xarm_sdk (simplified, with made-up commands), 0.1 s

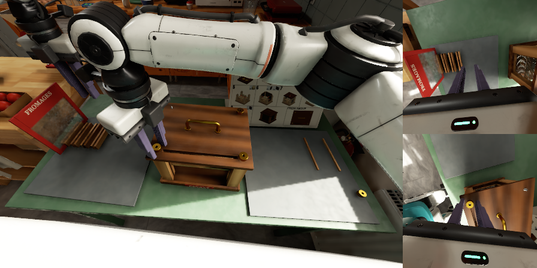R 342 146 210, 0 0 -100, 92 -39 0, 34. L 506 411 237, 0 0 -100, -1 -100 0, 27. Base. Head 6 53. Camera 144 7 544, 60 6 -80, 10 -99 0
right.set_servo_cartesian([341.6, 145.5, 209.7, 180.0, 0.0, 66.9])
right.set_gripper_position(225)
left.set_servo_cartesian([506.2, 411.2, 236.9, 179.8, -0.3, -0.5])
left.set_gripper_position(180)
base.move(0.0, 0.0, 0.0)
head.move(5.7, 52.7)

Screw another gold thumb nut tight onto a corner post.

right.set_servo_cartesian([341.6, 145.6, 209.5, 180.0, 0.0, 66.4])
right.set_gripper_position(185)
